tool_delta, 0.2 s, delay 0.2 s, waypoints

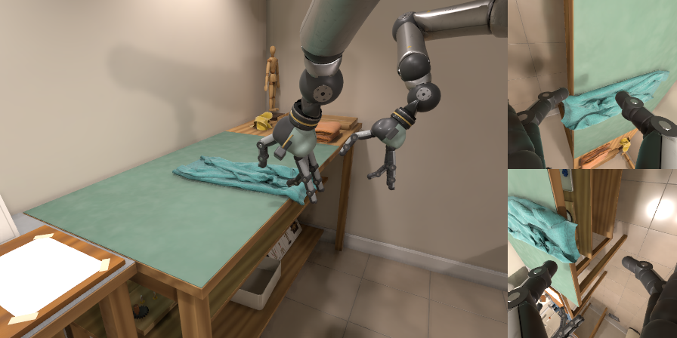R 294 307 820, -61 79 4, 74 59 -33, 83, tips 0 -55 145, 23 103 129, 0 45 146, -23 102 129. L 50 263 658, -29 87 39, -80 -45 40, 59, tips 0 39 145, 23 -103 129, 0 -38 147, -23 -102 130. Base. Camera 1207, 0 36 93, 100 1 0

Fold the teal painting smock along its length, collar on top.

R509495511514494504480t500513500i500500500m500493500r500499501 L474457500491495505501t500500500i500500500r500499500 B500500500
